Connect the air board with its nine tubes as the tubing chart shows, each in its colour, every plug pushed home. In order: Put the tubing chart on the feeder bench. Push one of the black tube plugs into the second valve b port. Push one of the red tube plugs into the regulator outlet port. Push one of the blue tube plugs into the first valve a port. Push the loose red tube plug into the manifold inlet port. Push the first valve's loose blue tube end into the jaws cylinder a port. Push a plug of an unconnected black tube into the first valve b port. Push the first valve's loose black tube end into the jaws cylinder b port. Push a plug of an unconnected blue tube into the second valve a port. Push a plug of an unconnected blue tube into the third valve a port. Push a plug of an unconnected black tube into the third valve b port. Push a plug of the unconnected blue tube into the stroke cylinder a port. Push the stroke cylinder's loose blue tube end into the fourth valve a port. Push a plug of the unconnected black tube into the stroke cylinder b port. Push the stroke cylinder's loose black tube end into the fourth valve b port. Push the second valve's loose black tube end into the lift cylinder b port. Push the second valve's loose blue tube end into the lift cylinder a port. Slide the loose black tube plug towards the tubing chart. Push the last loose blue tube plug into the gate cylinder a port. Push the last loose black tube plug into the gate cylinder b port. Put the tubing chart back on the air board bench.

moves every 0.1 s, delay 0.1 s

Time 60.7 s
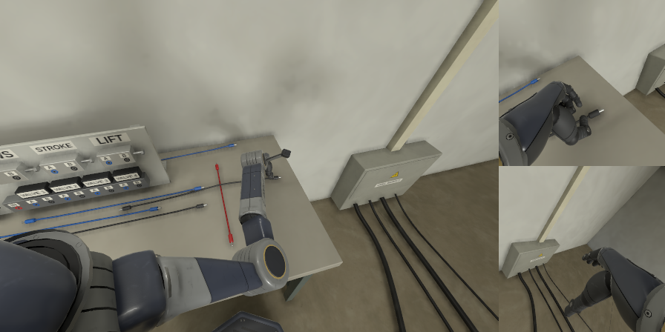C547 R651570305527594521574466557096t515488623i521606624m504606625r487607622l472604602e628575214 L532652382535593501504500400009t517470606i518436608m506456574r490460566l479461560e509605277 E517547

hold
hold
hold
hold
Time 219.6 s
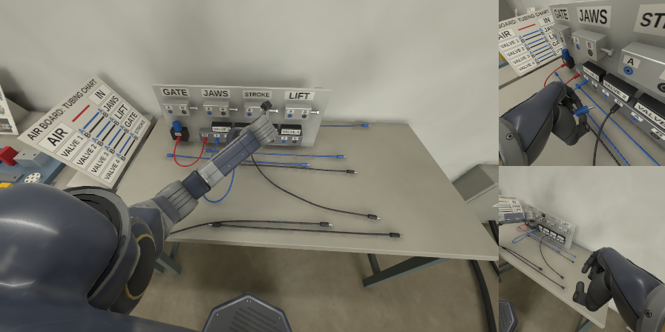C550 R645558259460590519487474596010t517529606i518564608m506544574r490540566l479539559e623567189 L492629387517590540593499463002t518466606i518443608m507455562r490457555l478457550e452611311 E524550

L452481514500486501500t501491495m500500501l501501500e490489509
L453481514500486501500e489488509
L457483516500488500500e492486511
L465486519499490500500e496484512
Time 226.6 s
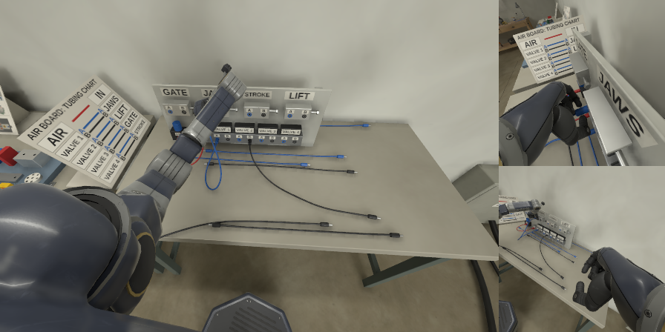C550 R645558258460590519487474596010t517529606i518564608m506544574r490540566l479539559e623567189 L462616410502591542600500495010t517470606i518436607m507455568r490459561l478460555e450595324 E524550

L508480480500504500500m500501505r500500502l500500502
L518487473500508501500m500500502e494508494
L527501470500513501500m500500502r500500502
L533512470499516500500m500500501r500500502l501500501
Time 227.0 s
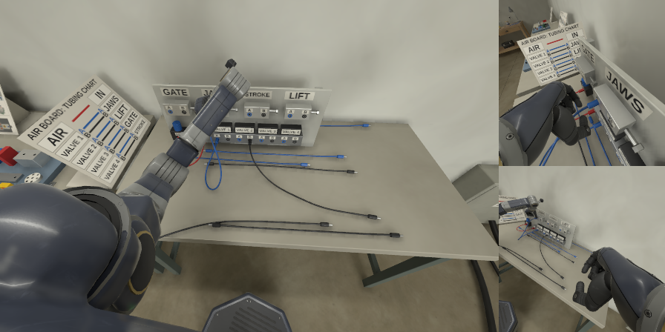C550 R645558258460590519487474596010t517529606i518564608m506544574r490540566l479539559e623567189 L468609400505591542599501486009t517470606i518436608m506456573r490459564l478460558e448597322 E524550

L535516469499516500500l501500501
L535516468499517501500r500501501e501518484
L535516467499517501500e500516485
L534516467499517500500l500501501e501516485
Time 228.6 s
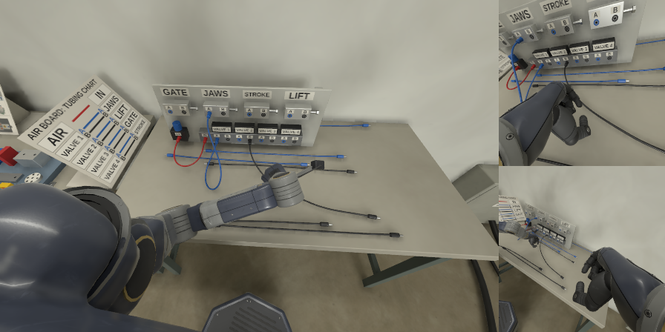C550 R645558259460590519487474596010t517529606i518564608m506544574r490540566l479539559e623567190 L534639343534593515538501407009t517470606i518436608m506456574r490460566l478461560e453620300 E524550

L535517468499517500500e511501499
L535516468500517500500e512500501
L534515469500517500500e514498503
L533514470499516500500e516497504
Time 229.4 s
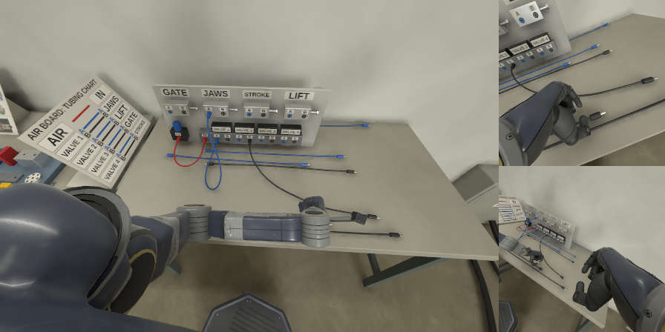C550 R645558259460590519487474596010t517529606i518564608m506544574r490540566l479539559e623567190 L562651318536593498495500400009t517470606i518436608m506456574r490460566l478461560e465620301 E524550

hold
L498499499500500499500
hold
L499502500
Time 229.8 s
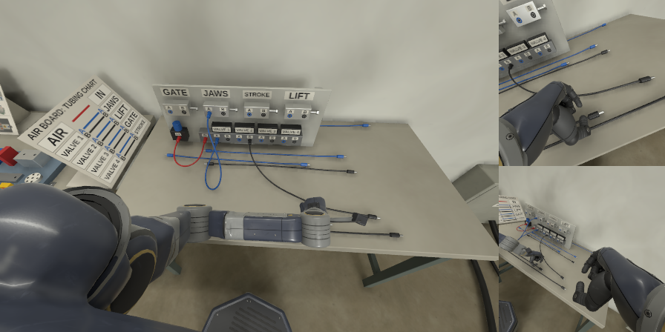C550 R645558259460590519487474596010t517529606i518564608m506544574r490540566l479539559e623567190 L562651318536593498494500400009t517470606i518436608m506456574r490460566l478461560e465620301 E524550

L503512501500501500500
L506522501500502500500
L506523501500502500500
L505519501
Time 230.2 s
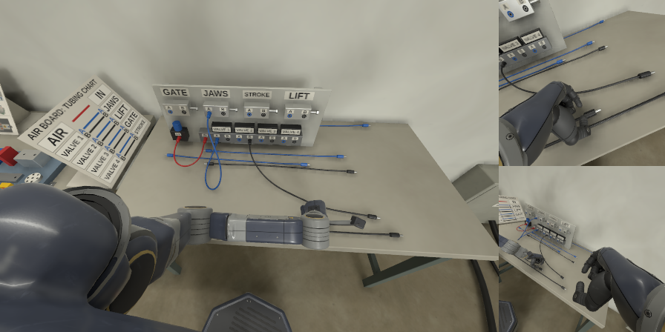C550 R645558259460590519487474596010t517529606i518564608m506544574r490540566l479539559e623567190 L564658318536593497492500400009t517470606i518436608m506456574r490460566l478461560e465620300 E524550

L504514501
L504510500
L502506499
Le501498503
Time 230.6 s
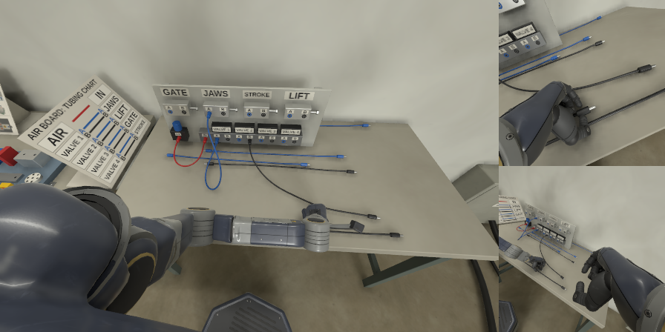C550 R645558259460590519487474596010t517529606i518564608m506544574r490540566l479539559e623567190 L567664319536593497492500400009t517470606i518436608m506456574r490460566l478461560e467621299 E524550

hold
L499502500t501500501
Lt501496501i501505500
hold
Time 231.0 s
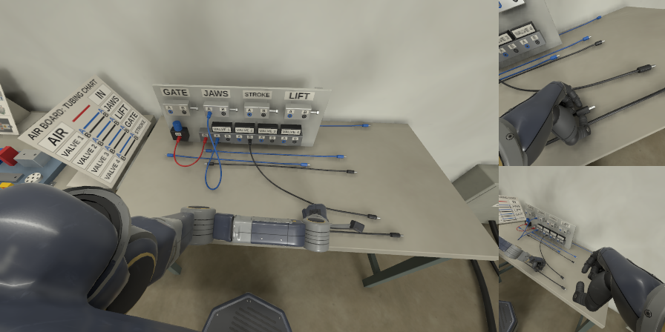C550 R645558259460590519487474596010t517529606i518564608m506544574r490540566l479539559e623567190 L567664319536593497492500400009t517470606i518436608m506456574r490460566l478461560e467620300 E524550

Li500505500
Lt500497500i500506500
Lt500497498i501505497
Lt501488494i503513492m500500498r500500497l501499498
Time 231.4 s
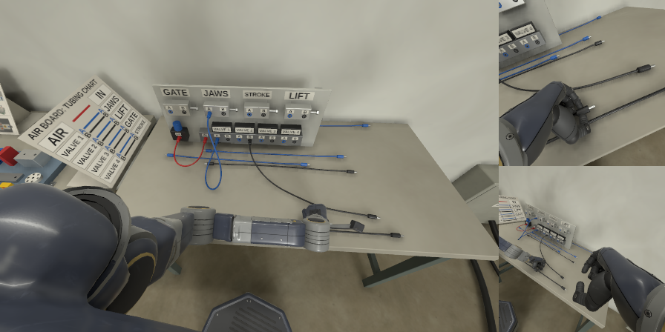C550 R645558259460590519487474596010t517529606i518564608m506544574r490540566l479539559e623567190 L567664319536593497492500400004t518467607i518441609m506456574r490460566l478461560e467620300 E524550

Lt502479488i504520486m500500497
Lt503477487i504520486m500500497r500500497l501499497
Lm500500497r500500497l501500497
Lm500500497
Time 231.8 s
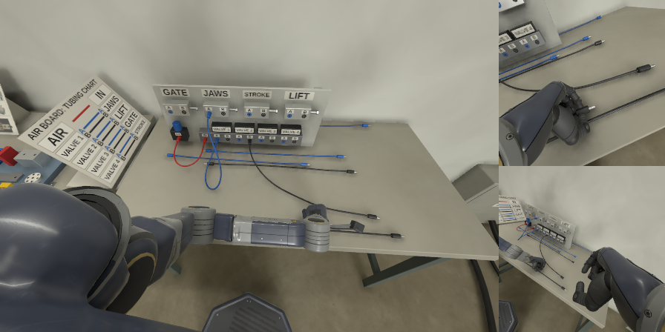C550 R645558259460590519487474596010t517529606i518564608m506544574r490540566l479539559e623567190 L567664318536593497492500400001t518466605i519443607m506456571r490460563l479460557e467620300 E524550

Li504520487m500500497r500500497l500500498
Lm500500497r500500497l500500498
hold
Lt502478487i504521486m500500497r500499497l500499498
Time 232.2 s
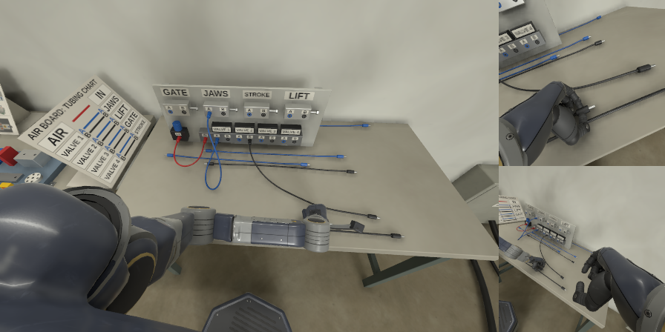C550 R645558259460590519487474596010t517529606i518564608m506544574r490540566l479539559e623567190 L567664318536593497492500400001t518465605i519443608m506456567r490460560l479460554e467620300 E524550

L498499501
L498491502500500496500
L498481505500500492500m500499498r500499499l500499498
L497472515500500493500
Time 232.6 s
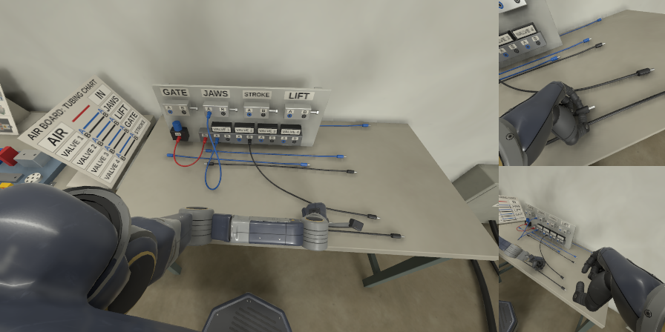C550 R645558259460590519487474596010t517529606i518564608m506544574r490540566l479539559e623567190 L567663319538592497492500400001t517465606i519443608m506456565r490459557l478459552e466620299 E524550

L496467527500499495500e494491513
L495464536500498497500r500499499e497487519
L495462539500498497500e499485521
L495461537500498497500
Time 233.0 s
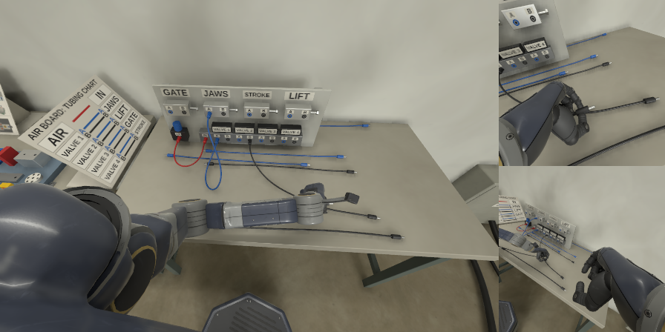C550 R645558259460590519487474596010t517529606i518564608m506544574r490540566l479539559e623567190 L566647332546589497494500400001t517465606i519443608m506455563r490458556l478458551e463618304 E524550

L493460535500498497500
L492457531500498496500
L492454526500498495500e499483517
L493452521501497493500e499483517
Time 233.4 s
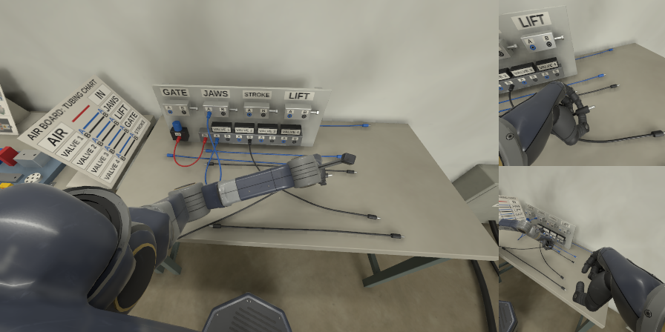C550 R645558259460590519487474596010t517529606i518564608m506544574r490540566l479539559e623567189 L563628347551586499497500400001t517465606i519443608m506455563r490458556l478458551e462612311 E524550

L493451517501496492500e500485514
L492449511501497492500e500487511
L491447506501497491500e500488510
L490447501501496490500e500489509
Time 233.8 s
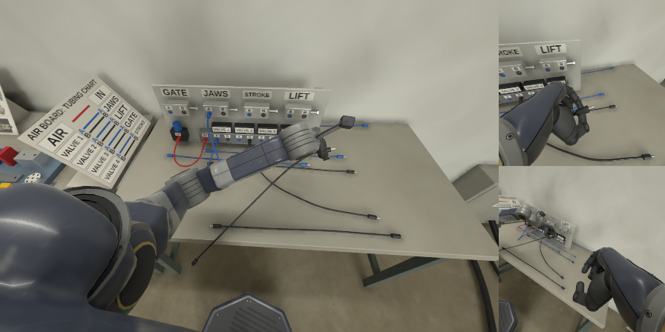C550 R645558259460590519487474596010t517529606i518564608m506544574r490540566l479539559e623567189 L561606354561579503502502400001t517465606i519443608m506455563r490458556l478458551e461605317 E524550

L489447498501496489500e501488509
L490447497501496489500e503487509
L491448497501496489500e505486510
L491449496501497489500e506485510
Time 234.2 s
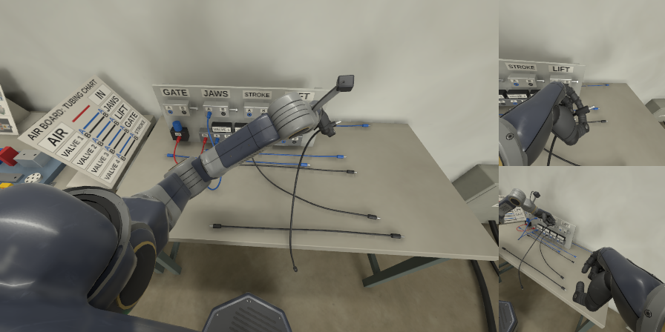C550 R645558259460590519487474596010t517529606i518564608m506544574r490540566l479539559e623567189 L558582354573568508509502400001t517465606i519443608m506455563r490458556l478458551e462600322 E524550

L491449495501497489500e507484509
L492448496502496489500e509481510
L492447497502496489500e511478510
L492447496501496489500e512476510
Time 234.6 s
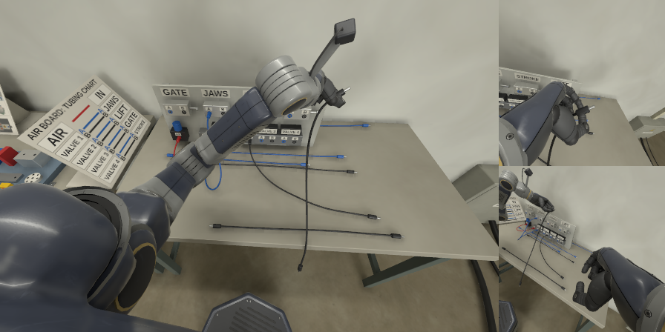C550 R645558259460590519487474596010t517529606i518564608m506544574r490540566l479539559e623567189 L555561353582556513514502401001t517465606i519443608m506455563r490458556l478458551e465592326 E524550

L493448495501496489500e512475509
L493448497501496490500e513473508
L492447497502496490500e513471507
L491448496502496490500e512470506
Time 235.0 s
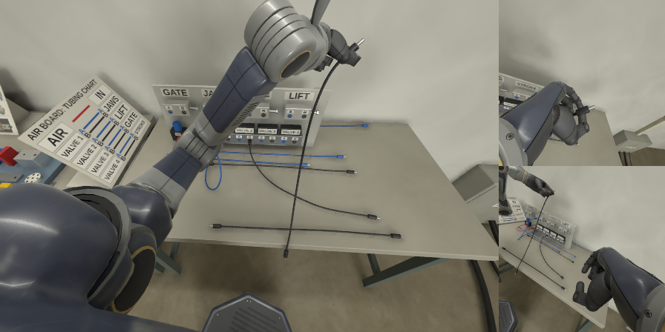C550 R645558259460590519487474596010t517529606i518564608m506544574r490540566l479539559e623567189 L552534351589540520521501402001t517465606i519443608m506455563r490458556l478458551e471580330 E524550

L491449495502495491500e512469505
L491449495502495491500e514466502
L494449495502495492500e512464501
L503450496503494492500
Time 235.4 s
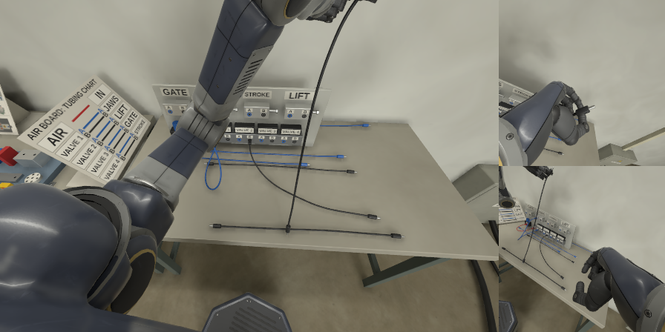C550 R645558259460590519487474596010t517529606i518564608m506544574r490540566l479539559e623567189 L549510350592527527528500404001t517465606i519443608m506455563r490458556l478458551e476566332 E524550

L515454498503494491500
L530465503503495492500
L541477507503495493500
L547487509503496494500e525489488
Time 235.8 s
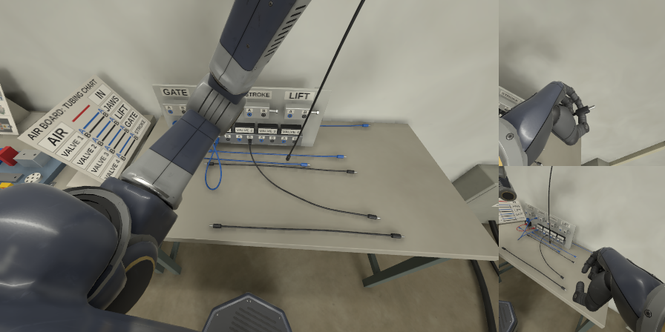C550 R645558259460590519487474596010t517529606i518564608m506544574r490540566l479539559e623567189 L560492351592515536536500407001t517465606i519443608m506455563r490458556l478458551e486551330 E524550

L549494510502497495500e526491486
L548504511502496496500e528496484
L545514511501494496500e526499484
L528528510499490498500
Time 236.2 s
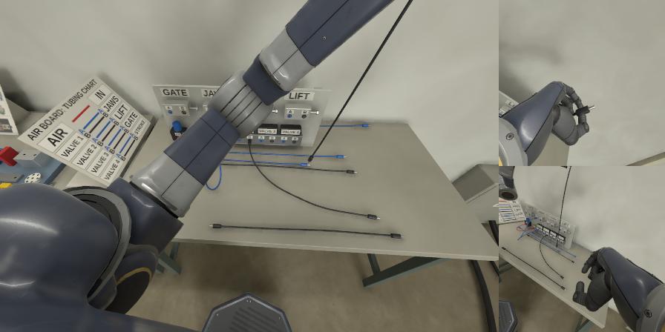C550 R645558259460590519487474596010t517529606i518564608m506544574r490540566l479539559e623567189 L582491356590508542542500409001t517465606i519443608m506455563r490458556l478458551e497547323 E524550

L508541509498487501500
L488545506497486503500
L474543502496487504500e493521506
L468541501496488504500
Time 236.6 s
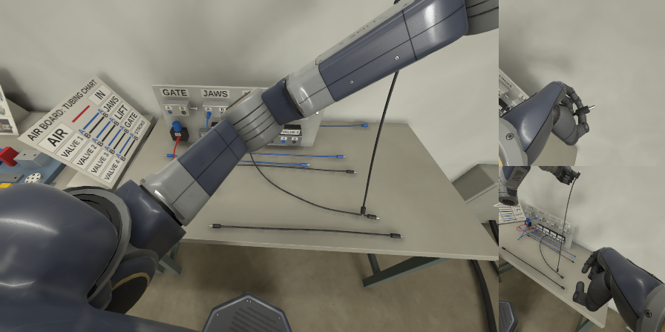C550 R645558259460590519487474596010t517529606i518564608m506544574r490540566l479539559e623567189 L583509360580511558559498419001t517465606i519443608m506455563r490458556l478458551e502553321 E524550

L467541502496489505500
L467542501495489505500
L467543499495489505500e486522506
L467543500495488505500e486520505
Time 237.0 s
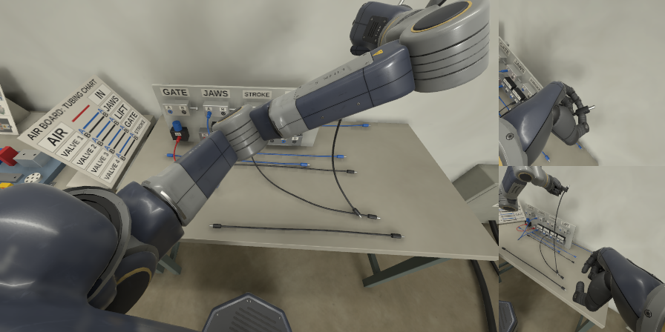C550 R645558259460590519487474596010t517529606i518564608m506544574r490540566l479539559e623567189 L569527361568520570572497431001t517465606i519443608m506455563r490458556l478458551e497564324 E524550

L466541503495488505500e485522504
L466539504494489504500e485521503
L467537504494489504500e494535493
L467537506493489504500e506552478
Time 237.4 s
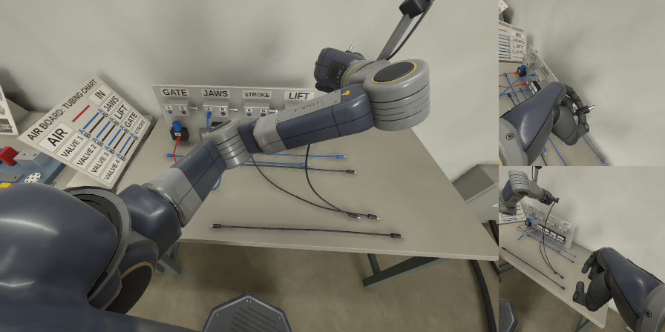C550 R645558259460590519487474596010t517529606i518564608m506544574r490540566l479539559e623567189 L554546363554530579583498444001t517465606i519443608m506455563r490458556l478458551e490573326 E524550

L467538507492488504500e508554471
L476527505495491503500e504533480
Le502512492
L497501500
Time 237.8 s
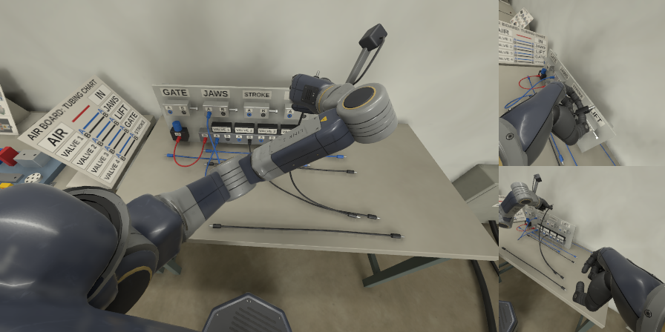C550 R645558259460590519487474596010t517529606i518564608m506544574r490540566l479539559e623567189 L542560365541539582590497456001t517465606i519443608m506455563r490458556l478458551e491593317 E524550

L498500499499500500500
hold
hold
L499499500
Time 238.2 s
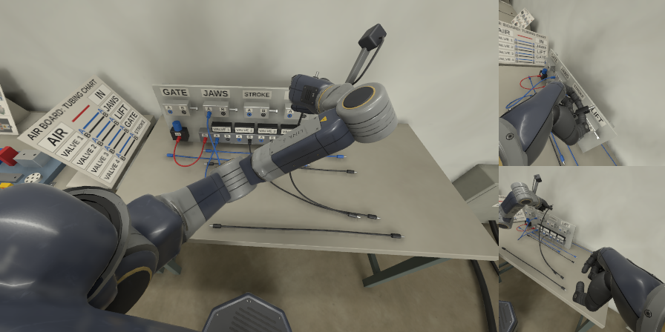C550 R645558259460590519487474596010t517529606i518564608m506544574r490540566l479539559e623567189 L542560365541540582590497456001t517465606i519443608m506455563r490458556l478458551e491593316 E524550

L492506502498497501500e500506496
L479521507495493502500e499518487
L469533511492489503500e497526482
L465536513490488503500e497523483
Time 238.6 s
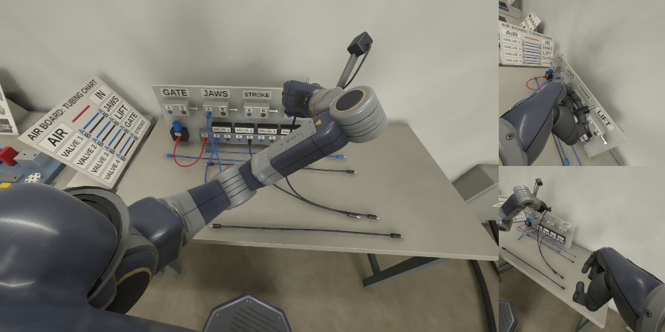C550 R645558259460590519487474596010t517529606i518564608m506544574r490540566l479539559e623567189 L536566368534545582593497463001t517465606i519443608m506455563r490458556l478458551e491597314 E524550

L465536515489488503500e498519484
L465535517490488503500e501517483
L465535518490488503500e503515482
L465536516490490503500e503513482
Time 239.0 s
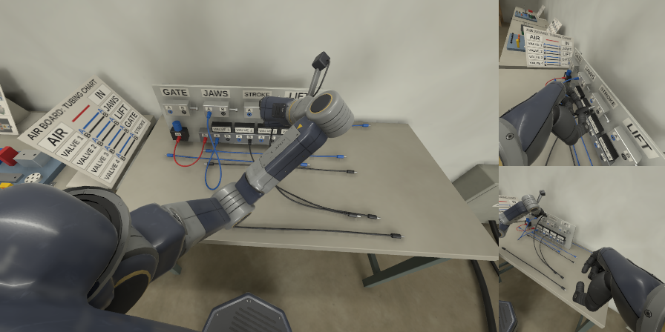C550 R645558259460590519487474596010t517529606i518564608m506544574r490540566l479539559e623567189 L520583375517559579598497481001t517465606i519443608m506455563r490458556l478458551e490607306 E524550

L466537514490492502500e503512482
L466537514491493502500e500511486
L466538513491494502500e493509492
L468540512492495502500
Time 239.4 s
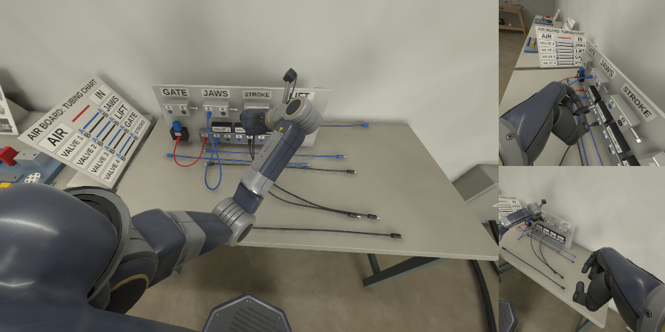C550 R645558259460590519487474596010t517529606i518564608m506544574r490540566l479539559e623567189 L505600382505571570600499494001t517465606i519443608m506455563r490458556l478458551e491613298 E524550

L470541511492497501500
L471543510492499500500
L472544509493500500500
L473546508493501501500
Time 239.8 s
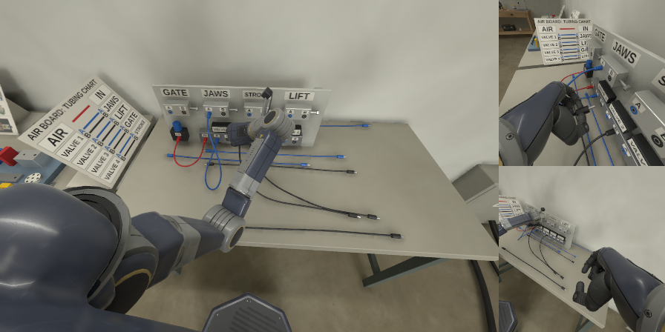C550 R645558259460590519487474596010t517529606i518564608m506544574r490540566l479539559e623567189 L492620386502580561600500497001t517465606i519443608m506455563r490458556l478458551e484617296 E524550

L473546508493502500500
L472544509493502500500
L475540511494501500500
L481534515496501500500
